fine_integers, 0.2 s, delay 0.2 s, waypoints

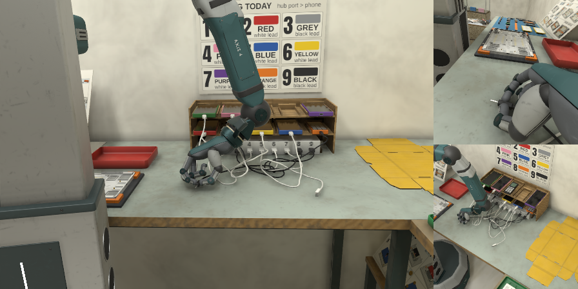R 67 -330 829, -48 26 -84, 48 88 0, 0, tips 18 36 106, 21 55 108, 6 44 63. Base. Camera -742 -262 1178, 95 -14 -29, -15 -99 -3
6692,-33035,82868,-6336,-25009,-1876,0,1803,3604,10575,2073,5531,10786,623,4439,6311,0,0,0

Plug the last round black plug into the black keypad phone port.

4031,-32065,83527,-7903,-24298,-1727,45,1899,4526,10124,2070,4571,10214,625,4450,6307,22,0,1
